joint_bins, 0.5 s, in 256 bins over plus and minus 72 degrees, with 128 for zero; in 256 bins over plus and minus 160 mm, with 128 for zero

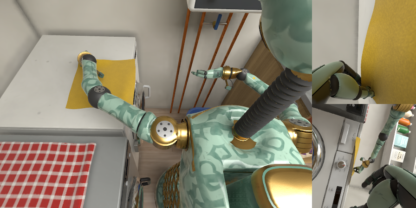R joints 54 36 120 86 136 38 48, 469 8 859, 64 64 -42, -52 77 38, 28, tips 13 11 104, 13 68 106, 5 37 62. L joints 100 66 67 49 -112 -27 -10, 499 581 869, 13 67 -74, -99 4 -14, 0, tips 15 -35 106, 14 -46 106, 5 -37 54. Torso joints 573. Camera -115 217 1439, 56 -1 -83, 1 -100 2

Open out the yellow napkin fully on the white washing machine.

128 128 128 128 128 128 128 91 128 128 128 128 128 128 128 128 128 128 128 128 128 128 128 128 102 127 148 129 127 110 129 128 127 133 128
